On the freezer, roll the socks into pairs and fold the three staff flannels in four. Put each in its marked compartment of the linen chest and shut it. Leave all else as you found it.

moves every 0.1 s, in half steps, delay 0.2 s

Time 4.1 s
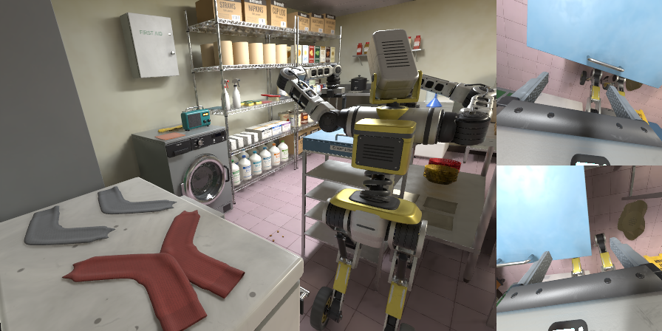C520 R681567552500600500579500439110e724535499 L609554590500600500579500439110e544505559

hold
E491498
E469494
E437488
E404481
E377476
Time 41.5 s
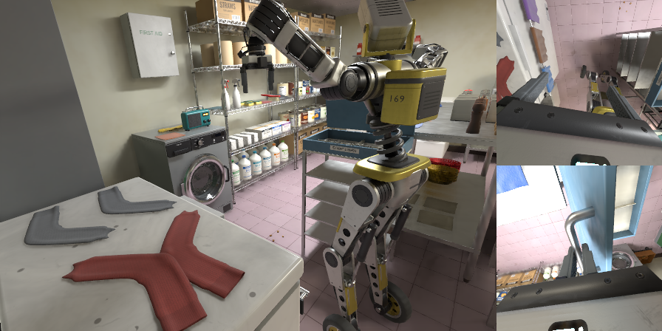C520 R676520633484597517432501427012e717493564 L508514505500600500585500552110e514466433

R538502537
R538502537
R536504535
R528504526
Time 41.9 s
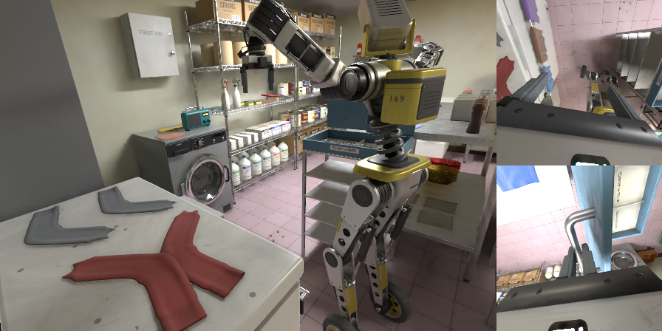C520 R683519641484597517432501427012e714490567 L508514505500600500585500552110e514466433

R519504517
R511502508
hold
hold
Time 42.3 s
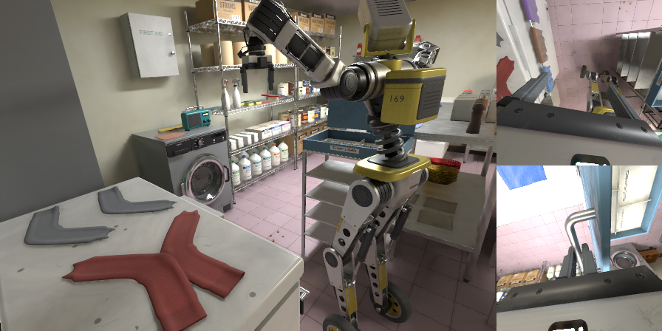C520 R687520645484597517432501427012e711489569 L508514505500600500585500552110e514466433

hold
R507500505
R509500507
R511502508
R512502510
R512502510
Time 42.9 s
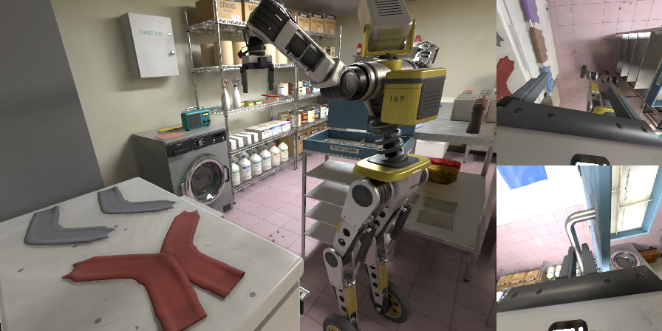C520 R688520646484597517432502427012e710489569 L508514505500600500585500552110e514466433

R512502510
R512502510
R512500510
R511500508
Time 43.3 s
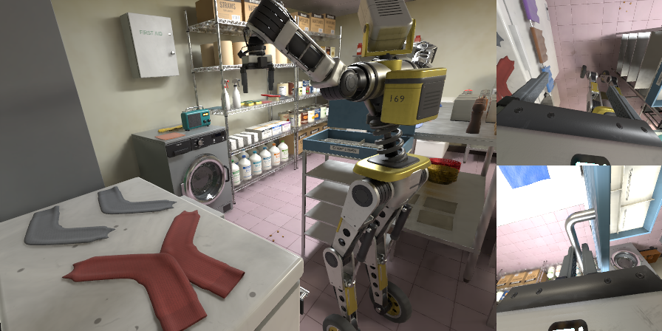C520 R689520648484597517432502427012e709489570 L508514505500600500585500552110e514466433

R502500500500500500500
hold
hold
hold
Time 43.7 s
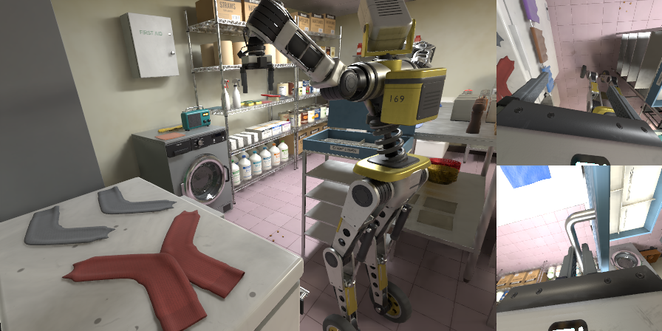C520 R690521648484597517432501427012e708488571 L508514505500600500585500552110e514466433

hold
hold
R502498500502500500515
R502498500502500500512
hold
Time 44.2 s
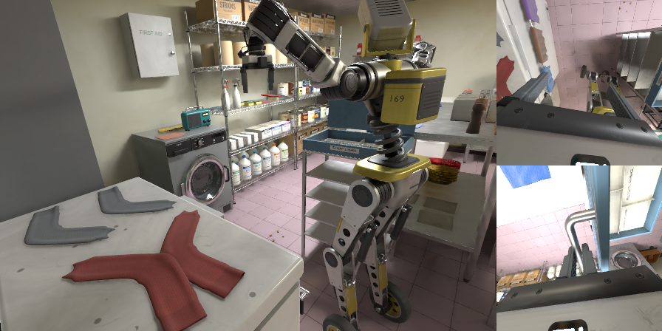C520 R690521648484597517432501427012e708488571 L508514505500600500585500552110e514466433

hold
hold
hold
E501500
E509500
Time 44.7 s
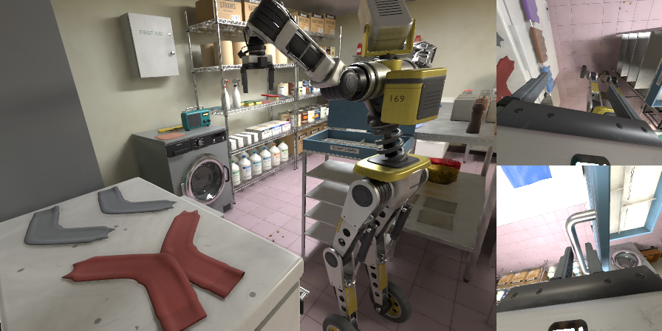C520 R690520648484597518432502427024e709489570 L508514505500600500585500552110e514466433

E528499
E554497
E582494
E608492
E631491
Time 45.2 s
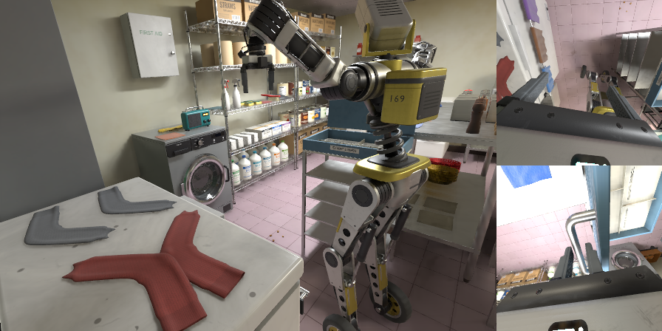C520 R690520648484597518432502427024e709489570 L508514505500600500585500552110e514466433

E650490
E663489
E671488
E671488
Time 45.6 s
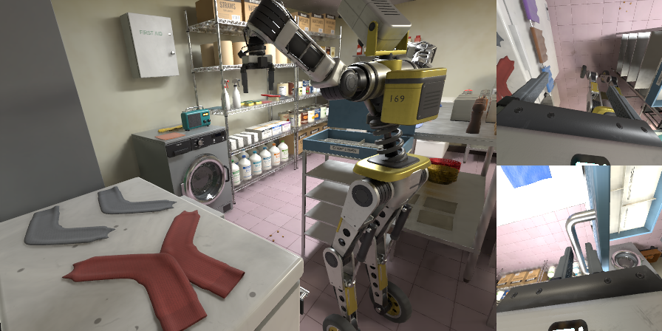C520 R690520648484597518432502427024e709489570 L508514505500600500585500552110e514466433

E666488
E654489
E637490
E615492
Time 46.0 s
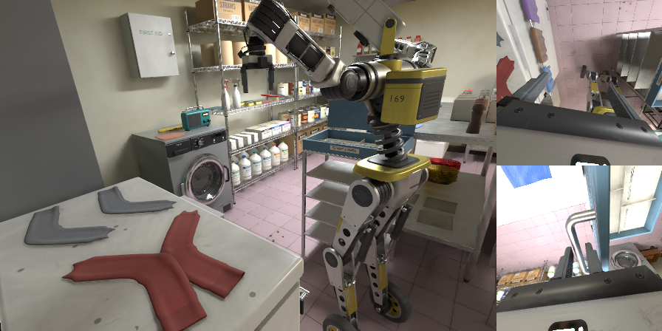C520 R690520648484597518432502427024e709489570 L508514505500600500585500552110e514466433

E589494
E559496
hold
hold
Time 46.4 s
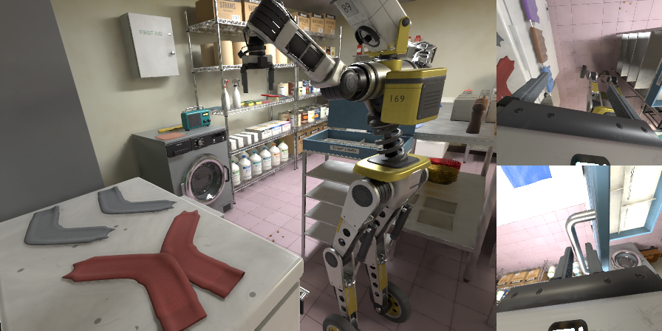C520 R690520648484597518432502427024e709489570 L508514505500600500585500552110e514466433

hold
hold
hold
hold
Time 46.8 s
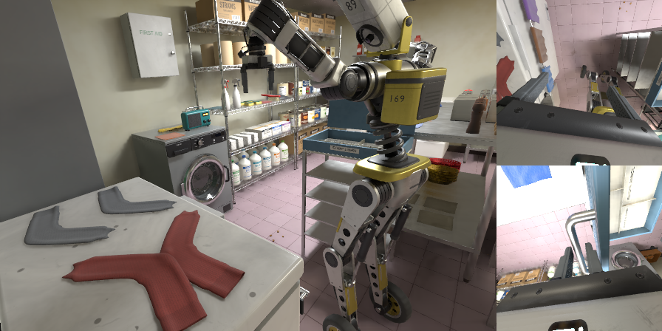C520 R690520648484597518432502427024e709489570 L508514505500600500585500552110e514466433

hold
R505484497
R508464494
R512434489
R515416486501498498505
R508432486501494498500
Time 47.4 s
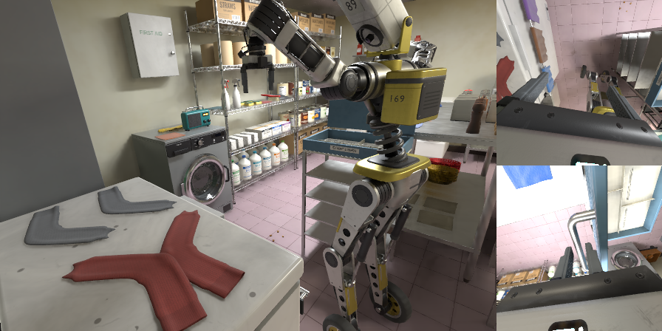C520 R691517648484597518432502427024e708487570 L508514505500600500585500552110e514466433

R497460489501488498500
R482484484501480496500
R461496476502472492503
R443498466502468492500
